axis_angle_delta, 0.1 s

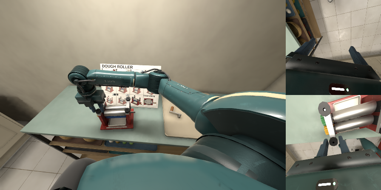R 489 -2 158, 1 0 -100, -48 -88 0, 34. L 275 420 253, 0 0 -100, -50 87 0, 110. Base. Head -31 43. Camera 100 -43 559, 62 -38 -69, -52 -86 0

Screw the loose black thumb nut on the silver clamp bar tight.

right position: 0.0 0.0 0.0; rotation: -0.01 0.01 1.00 27.5
left position: 0.0 0.0 0.0
base: 0.0 0.0 0.0
